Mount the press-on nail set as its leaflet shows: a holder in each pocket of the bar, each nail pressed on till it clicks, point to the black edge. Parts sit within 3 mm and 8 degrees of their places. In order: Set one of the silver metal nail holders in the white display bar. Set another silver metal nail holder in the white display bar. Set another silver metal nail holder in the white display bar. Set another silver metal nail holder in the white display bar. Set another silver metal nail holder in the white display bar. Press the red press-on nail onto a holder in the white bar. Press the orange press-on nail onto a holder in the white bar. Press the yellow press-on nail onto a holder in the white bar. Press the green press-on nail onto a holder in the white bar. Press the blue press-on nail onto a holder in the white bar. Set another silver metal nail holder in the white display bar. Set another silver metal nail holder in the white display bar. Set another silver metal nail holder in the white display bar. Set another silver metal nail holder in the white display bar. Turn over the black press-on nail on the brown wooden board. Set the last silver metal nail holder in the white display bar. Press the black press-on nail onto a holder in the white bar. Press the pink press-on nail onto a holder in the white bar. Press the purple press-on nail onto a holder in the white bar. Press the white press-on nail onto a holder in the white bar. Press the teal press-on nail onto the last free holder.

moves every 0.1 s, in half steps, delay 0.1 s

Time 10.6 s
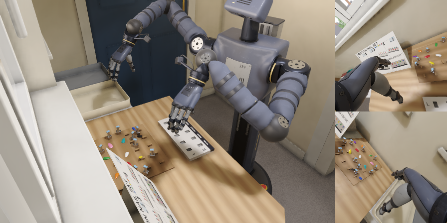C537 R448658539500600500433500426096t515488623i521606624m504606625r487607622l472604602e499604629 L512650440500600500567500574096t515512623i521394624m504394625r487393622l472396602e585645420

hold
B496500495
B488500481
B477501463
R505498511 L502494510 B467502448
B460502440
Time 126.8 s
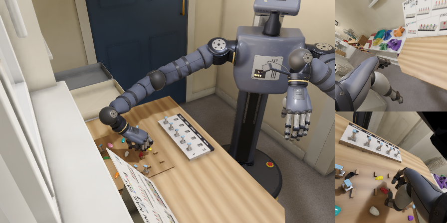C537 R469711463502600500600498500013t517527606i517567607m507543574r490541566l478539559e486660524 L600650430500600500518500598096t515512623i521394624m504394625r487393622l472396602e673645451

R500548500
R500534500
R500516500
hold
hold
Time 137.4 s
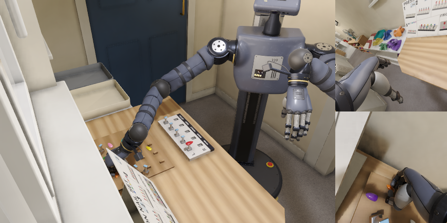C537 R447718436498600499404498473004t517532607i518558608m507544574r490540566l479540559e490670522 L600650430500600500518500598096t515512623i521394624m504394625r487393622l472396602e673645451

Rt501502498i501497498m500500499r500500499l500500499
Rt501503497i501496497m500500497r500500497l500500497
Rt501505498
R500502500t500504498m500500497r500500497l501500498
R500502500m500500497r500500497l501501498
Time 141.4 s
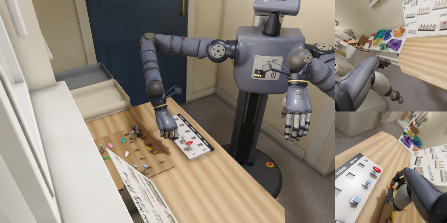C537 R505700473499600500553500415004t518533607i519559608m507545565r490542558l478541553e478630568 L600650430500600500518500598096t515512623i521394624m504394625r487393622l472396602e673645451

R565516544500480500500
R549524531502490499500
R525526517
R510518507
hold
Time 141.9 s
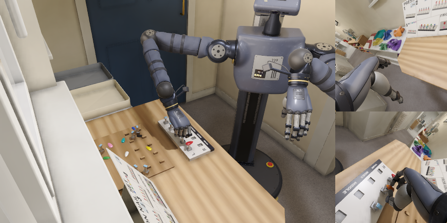C537 R515705480499600500560500420004t518533607i519559608m507545565r490542558l478541553e479628568 L600650430500600500518500598096t515512623i521394624m504394625r487393622l472396602e673645451

hold
hold
R500500500499502498500
R500500500499506498500
R498502501500508500500
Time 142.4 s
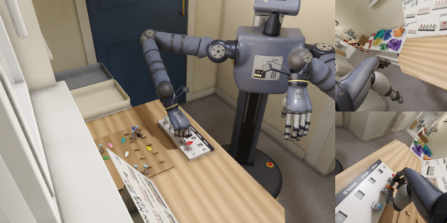C537 R515705480500600500559500419004t518533607i519559608m507545565r490542558l478541553e479627569 L600650430500600500518500598096t515512623i521394624m504394625r487393622l472396602e673645451

R498506501
R500510500500502500500
R500510500
hold
R500500500
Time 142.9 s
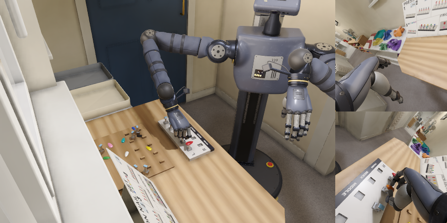C537 R515707480500600500557500418004t518533607i519559608m507545565r490542558l478541553e479627568 L600650430500600500518500598096t515512623i521394624m504394625r487393622l472396602e673645451

hold
R500500500
hold
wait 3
R500498500t500501499i500498499
Rt500499500i500501500
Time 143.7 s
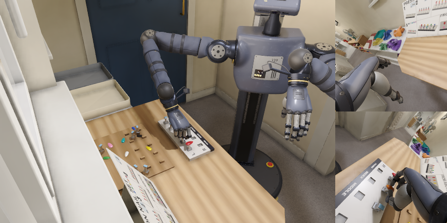C537 R515707480500600500557500418004t518533607i519559608m507545565r490542558l478541553e479627568 L600650430500600500518500598096t515512623i521394624m504394625r487393622l472396602e673645451

Rt500498500i500502500
Rt500496501i500503500
Rt500495500i499507500m500499503r500499502l500499502
R502498499m500499505r500497503l500499504
R500496500m500499507r500497504l500500503
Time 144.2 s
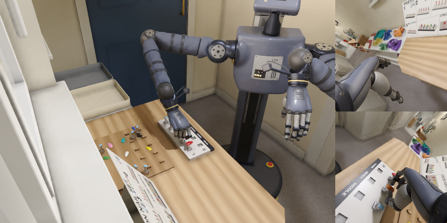C537 R515706480500600500557500418011t518528607i518564608m507544567r490541559l478541554e479627568 L600650430500600500518500598096t515512623i521394624m504394625r487393622l472396602e673645451

R500492500m499500506r500498503l500500503
R498484501r500500502
R496478500500498500500m500500502r500500502
R483474496501490502500l500500501
R468474492501476502500r500500502
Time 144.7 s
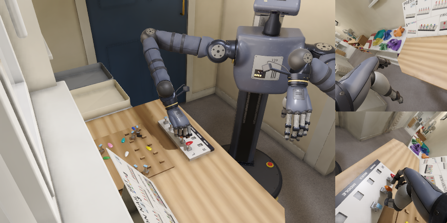C537 R514703480500600500558500419013t518527607i518566608m506544574r490539564l478540558e479626569 L600650430500600500518500598096t515512623i521394624m504394625r487393622l472396602e673645451

R458482490500454500500r500501502l501499502
R453488488499438498500
R453492488500430500500
R454494490500428500500
R455498491503428501500
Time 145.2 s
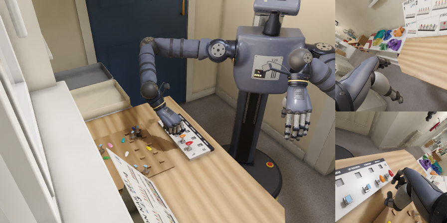C537 R502698477500600499591500458013t518527607i518566608m506543574r490540566l479539560e477643561 L600650430500600500518500598096t515512623i521394624m504394625r487393622l472396602e673645451

R455502491501426502500
R454502490501426502500
R454502490502430504500
R459504492502440504500e514516428
R464504492502450504500e510496443
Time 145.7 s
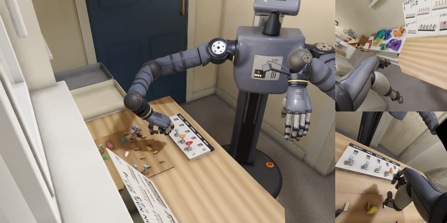C537 R490698475501600499597499523013t518527607i518566608m506543574r490540566l479539560e481657540 L600650430500600500518500598096t515512623i521394624m504394625r487393622l472396602e673645451

R466506493502456504500e505478452
R464510492501466502500e502468460
R458514490501478502500e503468466
R468520492501488502500e505484476
R482524495e505500487
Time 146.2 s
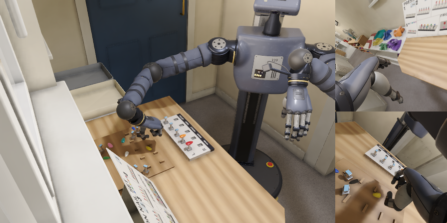C537 R479701472501600500585499553013t518527607i518566608m506543574r490540566l479539560e482651530 L600650430500600500518500598096t515512623i521394624m504394625r487393622l472396602e673645451

R493518499
hold
R500500500
hold
R500502500
R500514500500502500500
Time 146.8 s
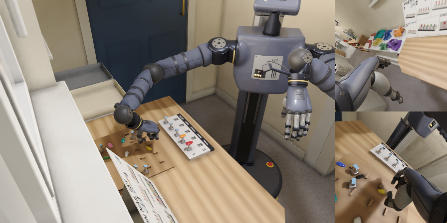C537 R478704472500600500584500554013t518527607i518566608m506543574r490540566l479539560e482652529 L600650430500600500518500598096t515512623i521394624m504394625r487393622l472396602e673645451

R498532501501506497500
R498546501503508497500
R498554501501508497500
R498548501
R500536500
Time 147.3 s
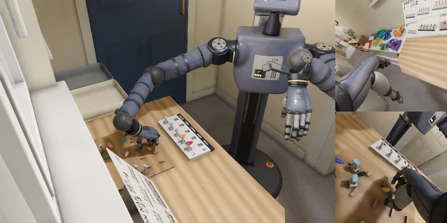C537 R477715472502600501587498549013t518527607i518566608m506543574r490540566l479539560e484657528 L600650430500600500518500598096t515512623i521394624m504394625r487393622l472396602e673645451

R502520499
hold
R500502500
Ri499501500
Rt500503500i500498500
Rt500505500i500495500
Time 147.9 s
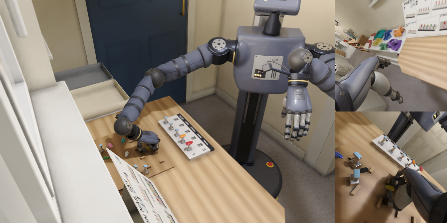C537 R478719472502600501587498549012t518527606i517566608m506543574r490540566l479539560e484658527 L600650430500600500518500598096t515512623i521394624m504394625r487393622l472396602e673645451

hold
Ri501495500
Rt500502500i501495500
hold
Ri499500500
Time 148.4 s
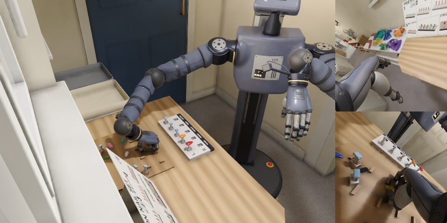C537 R478719472502600501587498549004t518532606i519559608m506543574r490540566l479539560e484658527 L600650430500600500518500598096t515512623i521394624m504394625r487393622l472396602e673645451

R500498500t500501499i500498499m500500499r500501499l500500499
R500486500t500502498i500497498m500500497r500500497l500500497
R500466500500502500500
R502452504500512500500t500503499i501495499m500500497r500500497l501500497
R507448506500526500500i501495498m500500497r500500497
